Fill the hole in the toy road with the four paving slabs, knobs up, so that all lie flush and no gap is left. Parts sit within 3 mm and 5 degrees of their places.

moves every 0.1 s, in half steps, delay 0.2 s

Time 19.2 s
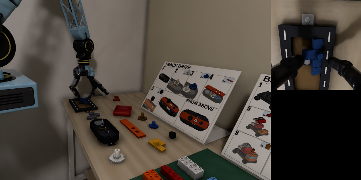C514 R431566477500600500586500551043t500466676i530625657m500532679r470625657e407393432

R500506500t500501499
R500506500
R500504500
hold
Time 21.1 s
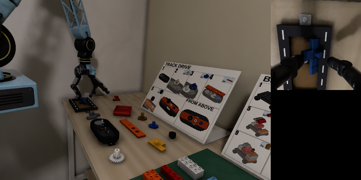C514 R432565478499600500586501551042t500466676i530625657m500531678r470625657e408392432

R500508500
R500508500
R500508500
R500508500t500505499
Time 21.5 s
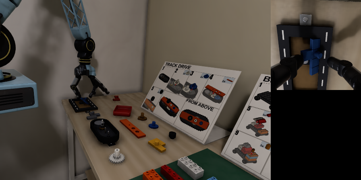C514 R432566478499600500586501551043t500465676i530625657m500531678r470625657e408393432

R500510500
Rt500506499
R503506499
Rt500507499
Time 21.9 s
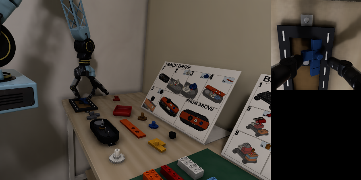C514 R431567477499600500586501551044t500464676i530625657m500531678r470625657e408393433

hold
Rt500508499
hold
R502502501t500505498m500503500
R498502499501498498500
R495502498500498500500
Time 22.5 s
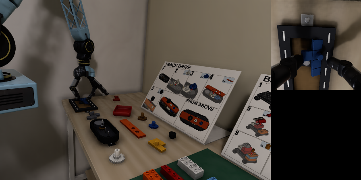C514 R431567477499600500586501551043t500465676i530625657m500531678r470625657e408393433

R493502497499498502500
R494502499498500505500
R494504504495500506500t500501500
R497504507494500508500t500498501
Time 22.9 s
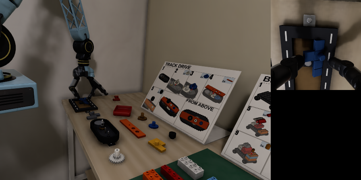C514 R430567477499600499586501552043t500468675i530625657m500534678r470625657e408393433

R498506505496500509500t500496501
R500504504497500507500
R502504501498500505500
hold
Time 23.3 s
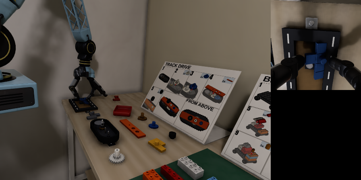C514 R429568478494600496585507551043t500467675i530625657m500534678r470625657e411395435

R500502500499500502500m500500501
hold
hold
Rt500501501
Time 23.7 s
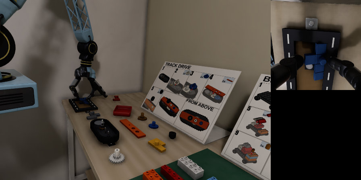C514 R429568478491599495585510551045t500465676i530625657m500533677r470625657e413396435

R498504499t500501500i500499501m500498500
Rt500504499i500495504m500494499r500496504
Rt500506498i500493506m500491498r500493506
Rt500504499i500493506m500494499r500493506
Rt500504499i500492506m500494499r500492506
Ri500492506m500494499r500492506
Rt500504500i500492506m500493499r500492506
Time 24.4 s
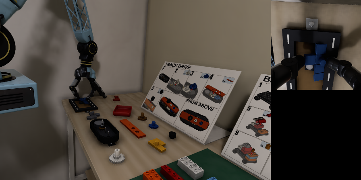C514 R429568478491599495585510551038t500468675i530619662m500529677r470619662e413396435

Ri500492505r500492505
Ri500492505r500492505
Rt500505499i500492505m500493499r500492505
Ri500492505r500492505
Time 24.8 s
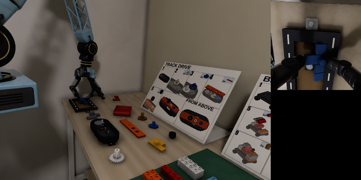C514 R429568478491599495585510551037t500469675i530610668m500529677r470610668e413396435

Ri500493504r500493504
Ri500496502m500492499r500496502
hold
Ri500498500r500498501
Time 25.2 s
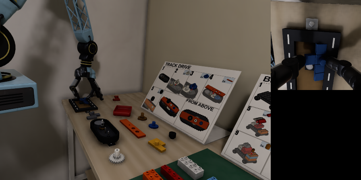C514 R429568478491599495585510551037t500469675i530601674m500529677r470601674e413396435

hold
R498502499501500498500i500497501r500498501
R499502497502500496500
R497500497502500495500
R497500497502500495500
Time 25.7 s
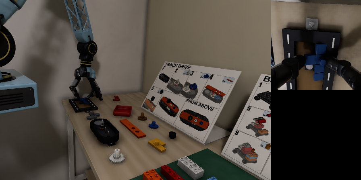C514 R429568478492600495585509551036t500469675i530596675m500529677r470598675e412396435

R496500498505500494500
R496500498506500492500
R495500498507500490500
R495500498505500489500
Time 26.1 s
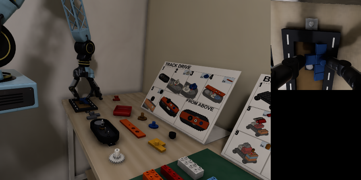C514 R429568478496600498586504552037t500469675i530595676m500529678r470597676e410395435

R495500496505500489500
R497500497506500487500
R497500497508500488500
R497500497507500490500
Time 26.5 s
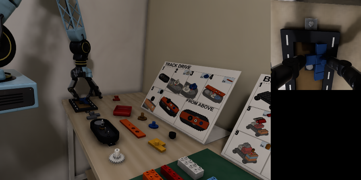C514 R428568477503600502586496552037t500470675i530595676m500530678r470597676e405393434

R497500497507500490500
R496502498505500489500t500502500i500499500m500489497r500499500
R496502498504500491500
R498502499503500493500
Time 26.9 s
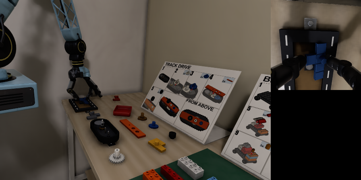C514 R428568477510599506585488551037t500471675i530595676m500531679r470597676e399393434

R499502497t500501500i500502499m500491497
R498502499502500496500i500505498r500503498
Ri500506497r500505498
Ri500506497r500505497
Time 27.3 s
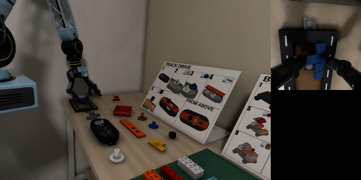C514 R428568477514599508585484551035t500470675i530595676m500529678r470596676e393393435

hold
hold
R499502497t500501500m500497500r500501500
R497502497t500499500i500498501m500501500r500499501
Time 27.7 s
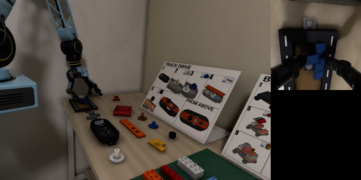C514 R428568477515599509584483551034t500470675i530601673m500528677r470601673e392393435

Rr500499501
R496500498m500501500
R498496499499500502500t500498500
R500492500498500504500t500498500m500501500
